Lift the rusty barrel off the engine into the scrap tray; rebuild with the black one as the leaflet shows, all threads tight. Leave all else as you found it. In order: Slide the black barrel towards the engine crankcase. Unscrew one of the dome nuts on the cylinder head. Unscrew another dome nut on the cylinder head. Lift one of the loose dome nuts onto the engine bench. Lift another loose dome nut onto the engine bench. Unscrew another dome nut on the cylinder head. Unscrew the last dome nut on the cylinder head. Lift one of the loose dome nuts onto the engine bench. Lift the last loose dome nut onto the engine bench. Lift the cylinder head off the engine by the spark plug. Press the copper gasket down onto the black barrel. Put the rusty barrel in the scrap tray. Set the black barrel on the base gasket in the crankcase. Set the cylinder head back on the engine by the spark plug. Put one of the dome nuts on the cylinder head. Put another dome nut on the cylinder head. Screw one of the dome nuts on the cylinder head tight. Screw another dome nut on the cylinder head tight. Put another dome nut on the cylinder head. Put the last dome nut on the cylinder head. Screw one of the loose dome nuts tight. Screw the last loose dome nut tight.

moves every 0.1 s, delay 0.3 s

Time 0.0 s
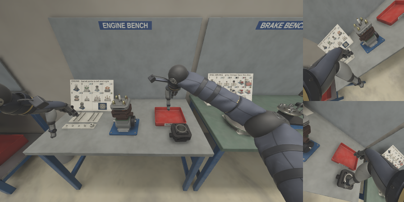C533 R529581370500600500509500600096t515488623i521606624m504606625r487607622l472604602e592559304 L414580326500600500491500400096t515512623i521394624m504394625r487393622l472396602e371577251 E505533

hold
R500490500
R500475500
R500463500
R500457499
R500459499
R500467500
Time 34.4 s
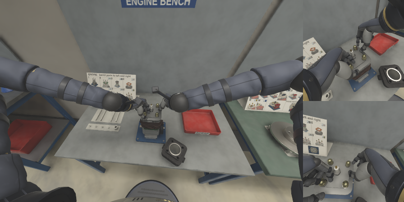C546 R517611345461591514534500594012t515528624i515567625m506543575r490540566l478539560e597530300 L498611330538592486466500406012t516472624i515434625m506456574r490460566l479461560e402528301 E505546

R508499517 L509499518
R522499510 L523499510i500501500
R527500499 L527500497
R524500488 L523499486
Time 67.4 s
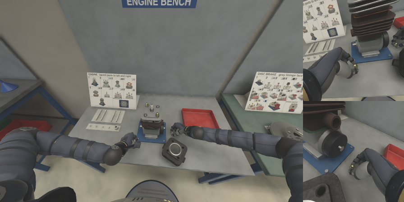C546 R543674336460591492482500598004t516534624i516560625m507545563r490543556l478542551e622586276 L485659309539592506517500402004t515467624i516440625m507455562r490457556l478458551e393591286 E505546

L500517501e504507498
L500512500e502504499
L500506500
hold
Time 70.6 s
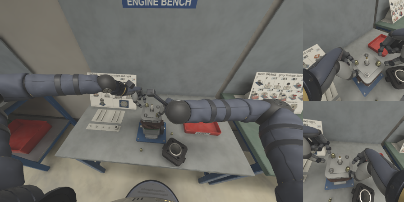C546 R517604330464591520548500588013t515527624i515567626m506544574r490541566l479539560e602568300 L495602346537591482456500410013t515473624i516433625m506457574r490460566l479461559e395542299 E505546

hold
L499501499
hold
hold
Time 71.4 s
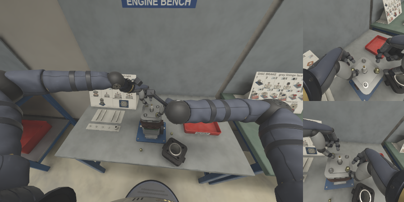C546 R517604330464591520548500588013t515527624i515567626m506544574r490541566l479539560e602568300 L501604349535591480451500413013t515473624i516433625m506457574r490460566l479461559e400544303 E505546

R500516500 L500517501
R496512496 L496513497
R489505491 L489505491
R482501494e481500510 L482500494e486498489
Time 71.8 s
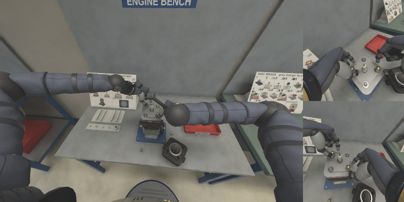C546 R517608330464591519548500588013t515527624i515567626m506544574r490541566l479539560e602570300 L501608349535591480451500413013t515473624i516433625m506457574r490460566l479461559e401546304 E505546

R477500506 L478499507e488498490
R483499517i501494499 L484500518e498499498
R497500522i501492499 L497501522i499507499e510500508
R515500516i500497499 L515500516e516499513
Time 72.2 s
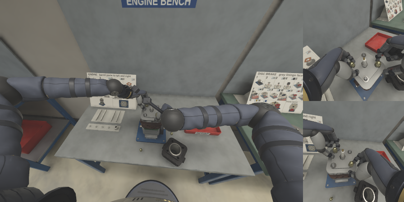C546 R513612329464591520549500587015t515527624i514572626m506544574r490541566l479539560e598572301 L497611347536591481451500413015t515473624i516429626m506457574r490460566l479461559e397547302 E505546

R529499503i500499500 L528499503i500501500e519497514
R527499490i500501500 L527498490
R518499483 L518499481
R505499482t494508499 L507501478t513493501
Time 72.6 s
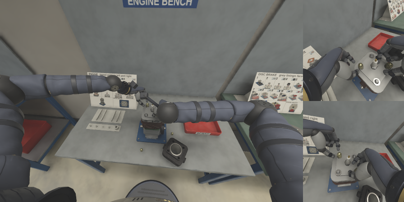C546 R513612336464591519548500588012t515527624i515566625m506544574r490541566l479539560e599571301 L497612354536591480451500413013t515473624i515433625m506457574r490460566l479461559e401547303 E505546

R489500484 L490501484
R477500493t499501500 L476500494t501499500i499500500
R471500506e473499513 L470500507
R478500517t501499500i500498500 L480500517
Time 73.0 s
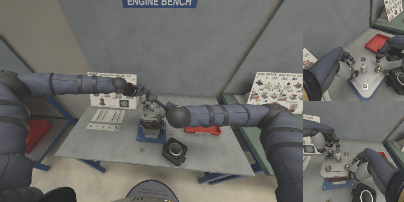C546 R518611330464591520548500588014t515526624i516567625m506544574r490541566l479539560e604571299 L502611348535592480451500413014t514474624i516433626m506457574r490460566l479461559e402546306 E505546

R495500521i501493499 L495501522i500507499
R514500517i500497500 L514500517
R527500506i500499500 L527499505i500501500e519496514
R527499493 L527499493e516494511
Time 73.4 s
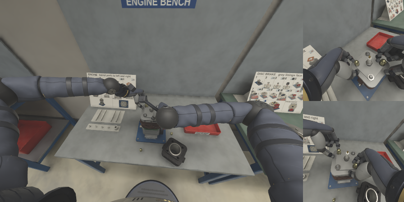C546 R509612332464591520548500588014t514527624i515569626m506544574r490541566l479539560e594572303 L493612350536591481452500413014t516473624i515431626m506457574r490460566l479461559e396547301 E505546

R519499484 L519498483e508496505
R508500481t494508499 L510500479t511493500e497498498
R493500482t497506499 L494500483t506493500
R479500492t499502500 L478500492t501498500
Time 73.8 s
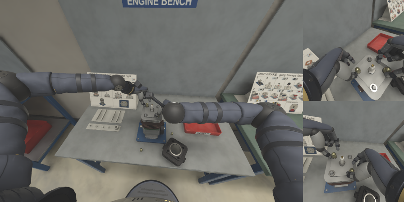C546 R517611334464591519548501588020t520520625i515567626m506544574r490541566l479539560e603571299 L500612353535592480451500413019t506479624i515433626m506457574r490460566l479461559e403545305 E505546

R469500505e472498515 L470500505t499500500
R476500515t501499500e480495511 L477500515
R492500521e495496503 L492501522
R511499518e512498495 L511500518i500503499
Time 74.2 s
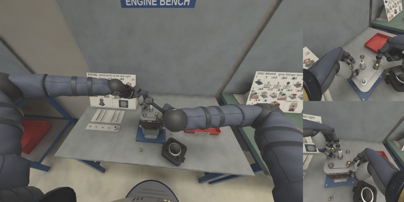C546 R514611328464591520548500588013t514528624i515567626m506544574r490541566l479539560e598573301 L497611346535592481452500413012t517472625i515433626m506457574r490460566l479461559e397545302 E505546

R525500508e523498489 L525499508
R527500495 L527499495
R521500485t498502500 L521499484i500499500
R511499481t494508499 L512500478t511494500
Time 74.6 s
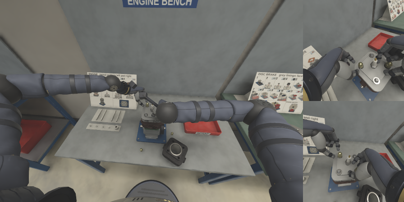C546 R512611336464591519548500588014t515527624i515567626m506544574r490541566l479539560e598571302 L496611354536591480451500413013t515473624i515433626m506457574r490460566l479461559e400545303 E505546

R496500481t496508499 L497499481t510492499
R481500489t499502500 L481500490t502498500e482497486
R470500503 L471501503t499500500e483496486
R475500515t501499500 L476500514
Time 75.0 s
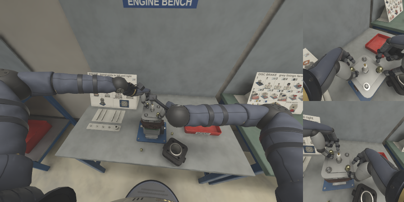C546 R519611331464591520548500588015t515525625i515567626m506544574r490541566l479539560e605571298 L503611349535591480451500413015t514475624i515433625m506457574r490460566l479461559e403545306 E505546

R489501520t501499500e493495504 L489501522i499505499
R508500518 L507500519i499504499
R522499510 L523499510i500502500
R526499498 L527499498i500501500
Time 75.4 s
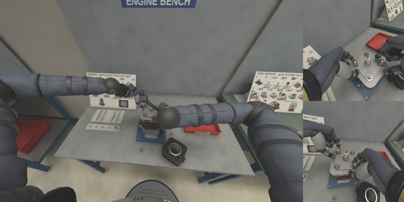C546 R509611331464591520548500588014t514528625i515569626m506544574r490541566l479539560e595573303 L494611349536591481451500413014t516473624i515430626m506457574r490460566l479461559e397544301 E505546

R523500487500500500500 L522499486t502499500
R513499481t495506499 L514500478t510495501
R499499479t495508498 L501500478t513492500
R484500487t499503499e481501511 L484500488t504497500e483498487
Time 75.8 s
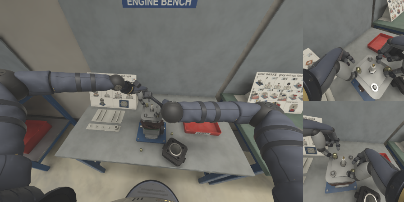C546 R515611335464591519548501588019t520522625i515567626m506544574r490541566l479539560e601571300 L499611354535592480451500413017t506477624i515433625m506457574r490460566l479461559e403544305 E505546

R471501501e473500515 L471500501t499500500e482497486
R474500513t501499501e477499511 L473500513
R486500520e491497505 L486501522
R504500519t500499500i500495499 L505500519i500505499
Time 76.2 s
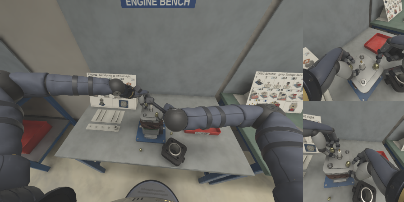C546 R514611328463591519548501588012t514528624i515567626m506544574r490541566l479539560e599572301 L498611346535592481451500413012t518472624i515433625m506457574r490460566l479461559e398543303 E505546

R520499512i500499500 L521500511i500501500
R527499501 L527499500
R524500488 L524499489
R515500481 L516500480t509495500e506494503
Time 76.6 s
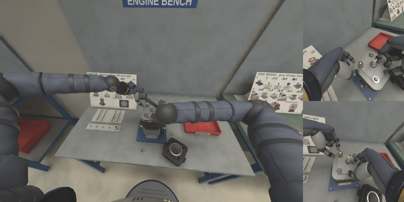C546 R511611335465592519548500588013t515527625i515567625m506544574r490541566l479539560e597571303 L495611353536591480451500413013t515473625i515433625m506457574r490460566l479461559e400543302 E505546

R502499479t494508499 L503500477t512491500
R487500486t499504500 L487500486t504496500
R472500498t500501500e473502514 L472500499t500499500
R473500510e477498512 L473500510
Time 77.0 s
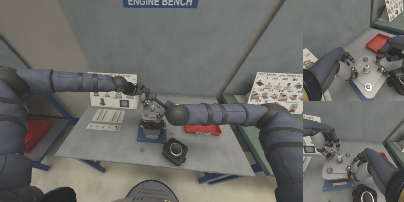C546 R519611332464591519548500588016t516524625i515567626m506544574r490541566l479539560e605571298 L503611350536591480451500413016t513476625i515433626m506457574r490460566l479461559e405542306 E505546

R486500516e491497505 L487501518t498501500
R499500515i501494499e501497500 L499500515t499501500i500506499
Ri500498499
Li500501500
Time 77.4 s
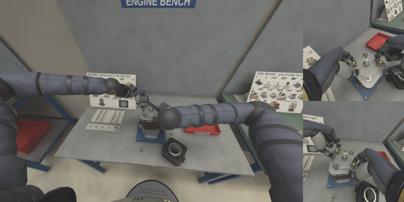C546 R510611330464591520548500588015t515528624i515572626m506544574r490541566l479539560e595572303 L494611348536591481451501413015t516472625i515428626m506457574r490460566l479461559e397542301 E505546

R500500499i499500500 L500500499
hold
Ri500501500
R502500501 L502500501
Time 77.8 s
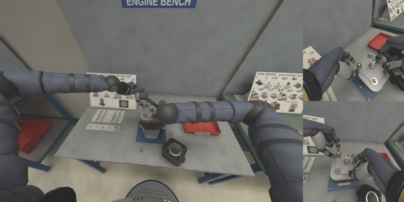C546 R510611334464591519548501588012t515527624i515566625m506544574r490541566l479539560e595572303 L494611352535591480451500413013t515473625i515433625m506457574r490460566l479461559e398542302 E505546

R510500505 L510500505
R518500507 L518500507
R522500498 L522500498
R522500487 L522499486
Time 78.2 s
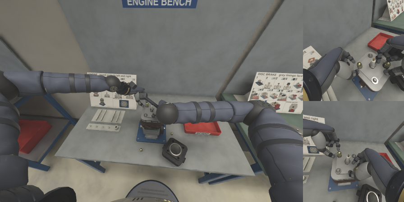C546 R510611334464591519548500588013t515527624i515567625m506544574r490541566l479539560e596572302 L495611352536591481452500413013t515473625i515433626m506457574r490460566l479461559e399542302 E505546

R511500480t496506499 L512500479t508492500
R496500480t497507499e491501505 L496499480t506492499e488497491
R478500491t500502500e477500513 L478500491t501498500e482497486
R469499504 L469500505
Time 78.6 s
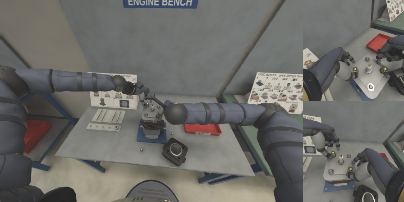C546 R518611333464591519548500588018t517522625i515567625m506544574r490541566l479539560e605572298 L502611351536591480451500413019t511479625i515433626m506457574r490460566l479461559e406542306 E505546

R477499516t501499500 L478500516t499501500
R491500520i501493500 L491501521
R511500517t500499500i500496500 L511500517
R524500509i500499500 L524499509
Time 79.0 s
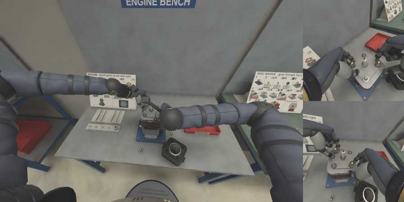C546 R511611330464591520549500587016t515528624i514573626m506544574r490541566l479539560e596572303 L495611347536591481451501413015t516472625i516428627m506457574r490460566l479461559e398541302 E505546

R527499497e525496488 L527499496e518494512
R522499485e521496489 L522499485e512492507
R510499479t494507499 L511500477t510494500e500496499
R496500480t496508499 L497499480t509492500e487499491
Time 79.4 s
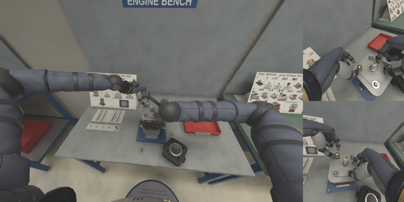C546 R514611336464591519548501588015t517525625i515567626m506544574r490541566l479539560e599572301 L498611354535591480451500413015t512475625i516433626m506457574r490460566l479461559e403542305 E505546

R480501492t499502500 L480500492t502498500e480501486
R470500505 L470501505t499500500e481501486
R477500515t501499500 L477501515e492502494
R491500519t501499500i501494499 L491501521e502501502
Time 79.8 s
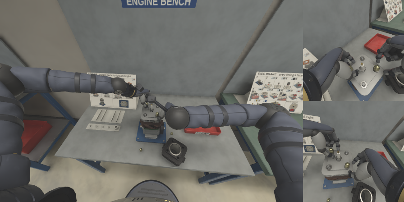C546 R516611329464591520548500588013t514527624i515567625m506544574r490541566l479539560e601572299 L501611347535592481451500413013t516473624i516433626m506457574r490460566l479461559e401540305 E505546

R510499517 L511499517e513499510
R524499510 L524499509e520497514
R528499497 L527499496
R523500485 L522499485
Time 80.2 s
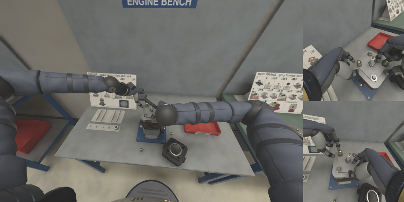C546 R510611334464592519548500588013t515527625i515568625m506544574r490541566l479539560e596572303 L494611352536591480452500413013t515473624i516433626m506457574r490460566l479461559e400541302 E505546

R510500479t494507498 L511500478t511494500
R495500480t495508498 L497499480t510491500
R479500491t499502499e477500513 L480500491t502498500
R470500504 L470500505t499500500
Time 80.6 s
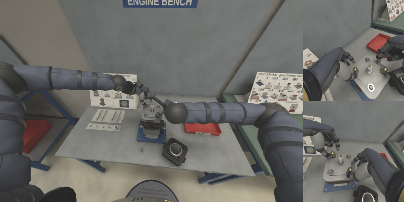C546 R518610333464591519548500588019t518521625i516567625m506544574r490541566l479539560e605571299 L502611351535591480451500413020t509480625i516433626m506457574r490460566l479461559e407539306 E505546

R477500515t501499501 L477501516e494499495
R490500520 L490502521i499505499
R510499518i500497500 L511499516
R524500510i500499500 L525499509
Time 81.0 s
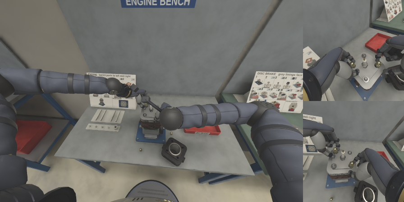C546 R511610330464591520549500587015t514528624i514572626m506544574r490541566l479539560e596572303 L495610348536591481451501413015t516472625i516428627m506457574r490460566l479461559e398539302 E505546

R528500496 L527499497
R523500485 L522499485e512492506
R510499480t494507498 L511500477t511494500e501493499
R496499480t496508498 L497499479t510491500
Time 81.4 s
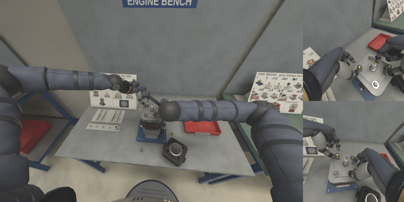C546 R514611336464591519548501588015t516525625i515567625m506544574r490541566l479539560e599571301 L498611354535591480451500413016t512476625i515433626m506457574r490460566l479461559e404539305 E505546

R480500491t499502499e477501512 L480500492t502497500
R469500504e472499515 L470501505t499500500
R476500515t501499500 L477501516
R491500520 L491501520
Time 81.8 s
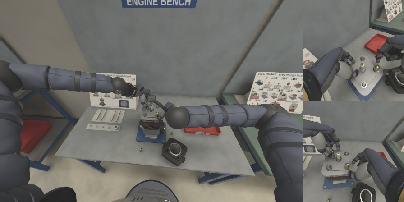C546 R517610329464591520548500588013t514527624i516566625m506544574r490541566l479539560e601572299 L501610347535592481451500413013t516473624i515433626m506457574r490460566l479461559e402537305 E505546

R511499517 L511499516
R524500509 L525499509e520497514
R527500496 L527499497e519491511
R523500486t498501500 L522499485
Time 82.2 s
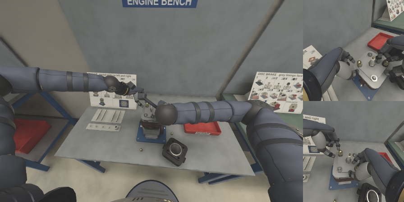C546 R510610334465592519548500588013t515527624i515567625m506544574r490541566l479539560e596572303 L494610352536591480452500413013t515473624i515432626m506457574r490460566l479461559e401538302 E505546

R511499480t493506499 L511500477t511493500
R496499480t495508499e491501505 L497499480t510491500
R479500491t499503500e477500513 L480500492t502497500
R470500504t501500500 L470500505t499500500e477511486
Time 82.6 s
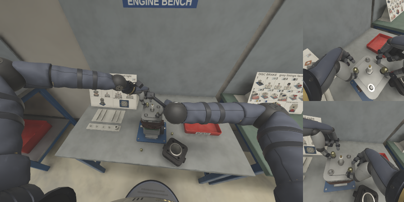C546 R518610333464591519548500588019t518521625i516567625m506544574r490541566l479539560e605571299 L502611352535591480451500413020t509480625i515433626m506457574r490460566l479461559e408536306 E505546

R477500515 L477500516
R490501520 L491502520
R511500517 L511499516
R525499509 L525499509
